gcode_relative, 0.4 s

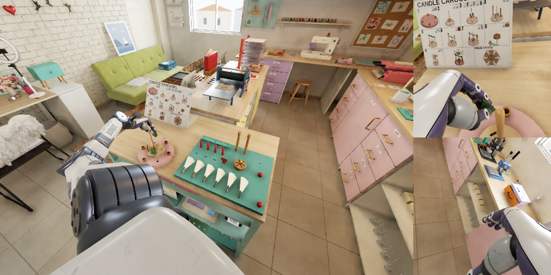R 514 -136 423, 0 0 -100, 96 -29 0, 96, tips 15 -12 123, 21 106 124, 4 106 125, -13 107 122, -28 104 102. L 295 814 134, 38 -28 -88, -64 -77 -3, 0, tips 15 -39 124, 24 -52 126, 7 -53 125, -10 -43 56, -22 -42 51. Head 51 42. Camera 103 65 721, 47 58 -67, 77 -63 0

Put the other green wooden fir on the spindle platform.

T2 G91 G1 X-13.4 Y-13.7 Z-31.7 A-0.3 B-0.3 C3.4 S0.0
